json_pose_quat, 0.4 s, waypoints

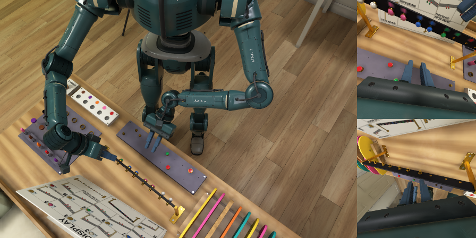R 525 -135 174, -11 49 -86, -27 -85 -45, 17. L 437 -20 94, 66 -31 -69, -37 -93 6, 20. Base. Camera 808 174 1037, -47 -10 -88, -16 99 -3
{"right": {"position": [0.525, -0.135, 0.174], "rotation": [0.246, -0.958, 0.120, 0.089], "gripper": 0.017}, "left": {"position": [0.437, -0.020, 0.094], "rotation": [0.102, 0.904, -0.161, 0.382], "gripper": 0.020}, "base": [0.000, 0.000, 0.000]}

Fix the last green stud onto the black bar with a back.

{"right": {"position": [0.445, -0.107, 0.176], "rotation": [0.233, -0.969, 0.010, -0.079]}, "left": {"position": [0.422, 0.023, 0.066], "rotation": [0.045, 0.974, -0.138, 0.173]}}
